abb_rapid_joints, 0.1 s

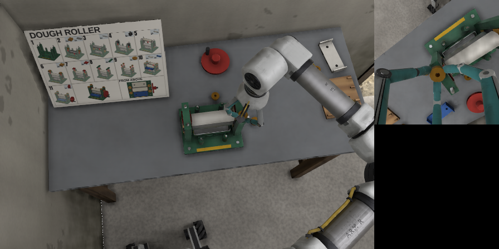R joints 88 74 -82 100 -91 95 -168, 473 -380 189, 0 0 -100, 97 25 0, 22, tips 0 -17 198, 16 10 199, -13 9 198. Torso joints 369. Base. Camera 182 -110 1179, 30 -9 -95, -30 -95 0
MoveAbsJ [88.5,73.6,-82.3,100.3,-90.5,94.6,-168.2], vmax, fine, tool0;
g_MoveTo 21.9;
Set_thumb [0.0,-16.7,197.9];
Set_index [16.4,9.8,198.5];
Set_middle [-13.5,9.1,197.9];
Set_torso [369.0];
Set_base [0.0,0.0,0.0];

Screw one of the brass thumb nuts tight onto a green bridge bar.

MoveAbsJ [88.4,73.9,-82.3,100.2,-90.5,94.6,-168.6], vmax, fine, tool0;
g_MoveTo 6.7;
Set_thumb [1.0,1.5,191.8];
Set_index [-15.6,-7.2,183.5];
Set_middle [15.5,-3.9,185.9];
Set_base [0.1,0.0,0.0];
